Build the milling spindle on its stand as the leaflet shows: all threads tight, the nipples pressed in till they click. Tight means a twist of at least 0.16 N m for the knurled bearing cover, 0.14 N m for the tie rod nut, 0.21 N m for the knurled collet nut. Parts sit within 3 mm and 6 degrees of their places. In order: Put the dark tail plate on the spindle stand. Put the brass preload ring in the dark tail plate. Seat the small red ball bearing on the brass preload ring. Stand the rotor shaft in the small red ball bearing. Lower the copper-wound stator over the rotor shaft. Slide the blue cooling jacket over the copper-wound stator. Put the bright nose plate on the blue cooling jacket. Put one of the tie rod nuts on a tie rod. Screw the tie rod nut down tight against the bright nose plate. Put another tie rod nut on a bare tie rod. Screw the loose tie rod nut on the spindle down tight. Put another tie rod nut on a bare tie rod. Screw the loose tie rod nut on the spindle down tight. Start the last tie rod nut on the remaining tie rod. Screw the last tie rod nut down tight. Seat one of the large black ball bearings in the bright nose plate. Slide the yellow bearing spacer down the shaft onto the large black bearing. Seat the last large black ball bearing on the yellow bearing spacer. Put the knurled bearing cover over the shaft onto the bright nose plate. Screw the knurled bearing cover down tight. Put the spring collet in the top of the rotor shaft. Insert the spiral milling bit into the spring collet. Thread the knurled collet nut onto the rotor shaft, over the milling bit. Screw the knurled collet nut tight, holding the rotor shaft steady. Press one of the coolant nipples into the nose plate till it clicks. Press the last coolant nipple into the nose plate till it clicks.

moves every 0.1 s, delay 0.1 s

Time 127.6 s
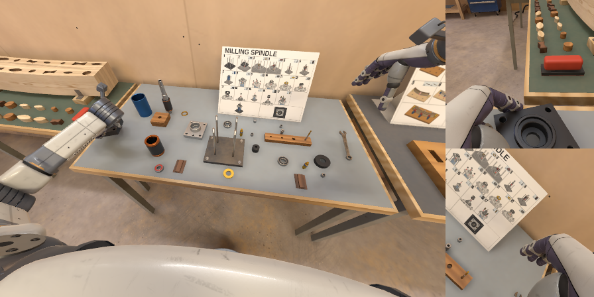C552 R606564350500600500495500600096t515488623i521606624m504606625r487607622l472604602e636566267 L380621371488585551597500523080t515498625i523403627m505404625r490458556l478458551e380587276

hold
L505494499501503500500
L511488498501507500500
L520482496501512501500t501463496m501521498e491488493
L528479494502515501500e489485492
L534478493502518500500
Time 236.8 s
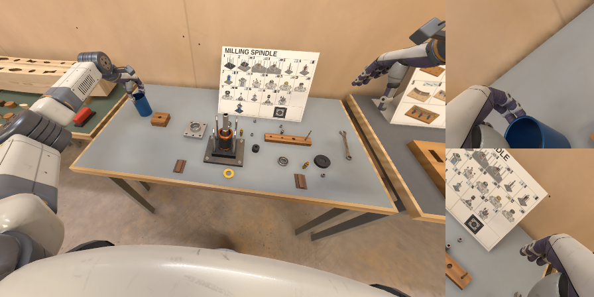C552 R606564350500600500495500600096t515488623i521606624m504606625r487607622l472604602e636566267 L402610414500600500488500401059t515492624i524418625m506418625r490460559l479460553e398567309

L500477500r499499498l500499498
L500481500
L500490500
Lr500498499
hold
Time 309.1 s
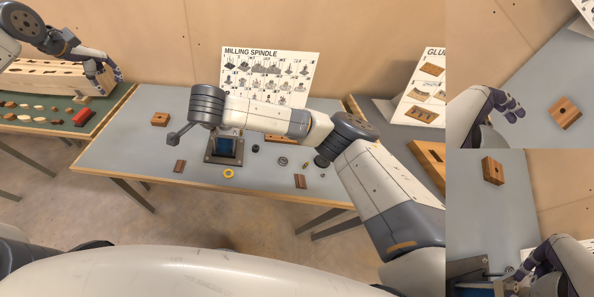C552 R496595346535591523445500584006t516532624i516564625m507543574r490540566l479539560e574569312 L408573374500600500471500404061t515491624i524416625m506415625r490460566l478461560e372550279

R503500493
R506500489
R510500497
R512500509i500495499
R500500516i500492499
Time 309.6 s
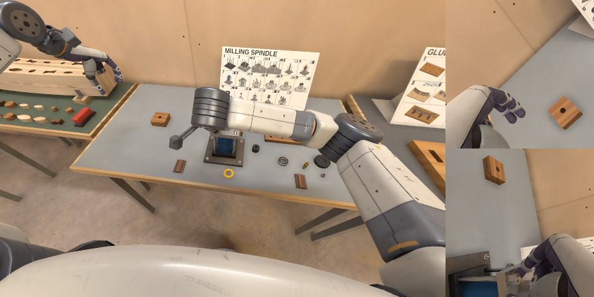C552 R498595344535591523445500583010t515531624i515568626m507543574r490540566l479539560e576569311 L408573374500600500471500404061t515491624i524416625m506415625r490460566l478461560e372550279

R483500515
R476500503i500499500
R482500490i500501500
R499499483e501499500
R517499485t505508499e517498498
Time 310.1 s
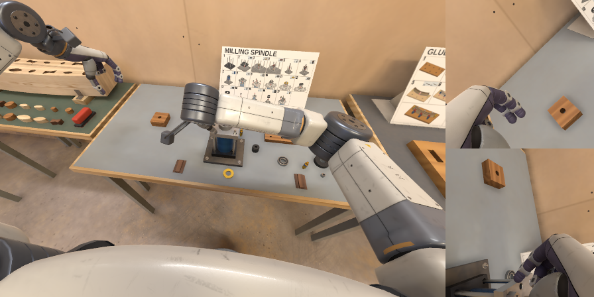C552 R492595345535591523445500583011t513526625i515562625m507543574r490540566l479539560e570569312 L408573374500600500471500404061t515491624i524416625m507415625r490460566l478461560e372550279

R524500497t501503500
R518501509t500501500
R500501515t499499500i500494499
R482500514
R476500503
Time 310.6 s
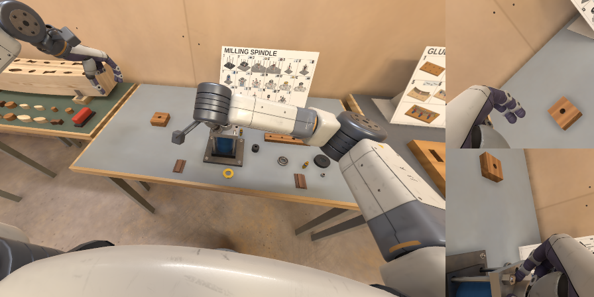C552 R497595347535591523445500584008t515531624i515563625m507543574r490540566l479539560e576568311 L408572374500600500471500404061t515491624i524416625m507415625r490460566l478461560e372550279

R482500491
R500499484t504506499
R517499485t504508499
R523500497t502503500
R518501509t501500500
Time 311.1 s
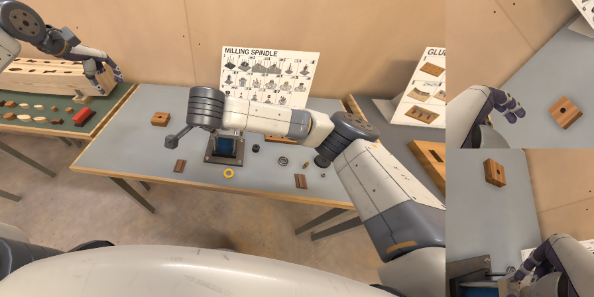C552 R496595343535591524445499583010t515531624i514568626m507543574r490540566l479539560e574569312 L408572374500600500471500404061t515491624i524416625m506415625r490460566l478461560e372550279

R500501515t500499500i501494499
R482500514
R476499503
R483500491i500501500
R500499483t504506499e501498500
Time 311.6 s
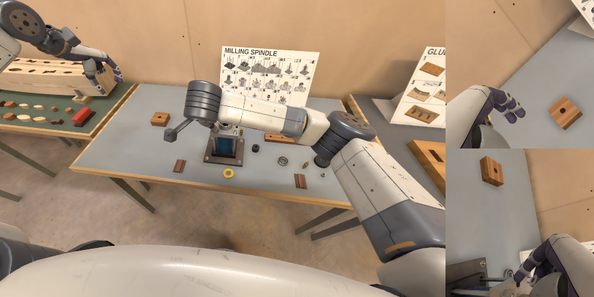C552 R493595347535591523445500584014t511523625i515563625m507543574r490540566l479539560e572569312 L408572374500600500471500404061t515491624i524416625m506415625r490460566l478461560e372550279

R517499484t504508499
R523500497t501503500
R517501510i500498499
R500501516t499499500i500493499
R482500515
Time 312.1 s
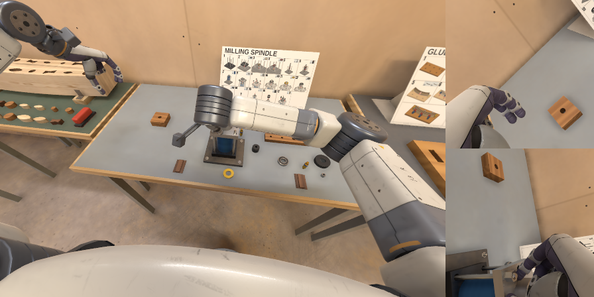C552 R499595346535591523445500584008t516531624i515565625m507543574r490540566l479539560e577569311 L408572374500600500471500404061t515491624i524416625m506415625r490460566l478461560e372550279

R476500503i500499500
R483500490
R500499483t505506499
R517499485t505508499
R523500497t502503500
